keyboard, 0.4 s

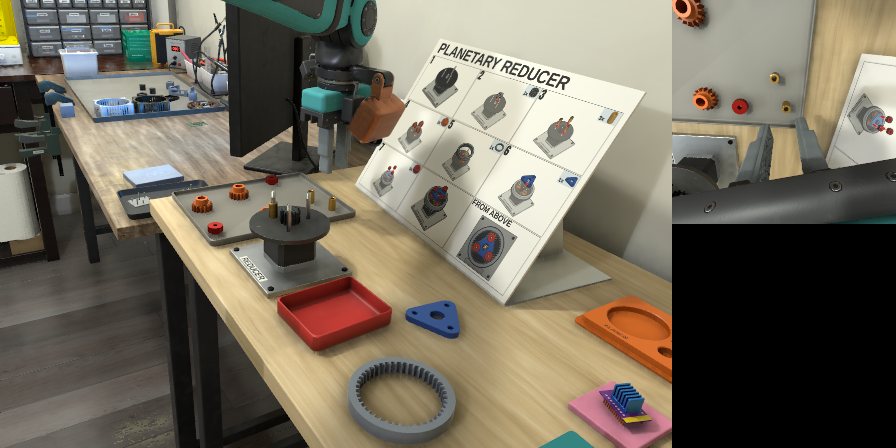R 12 305 859, 0 100 0, 68 1 73, 26. Camera 394, 2 43 90, 100 -5 0

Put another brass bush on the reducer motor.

> a1 f16
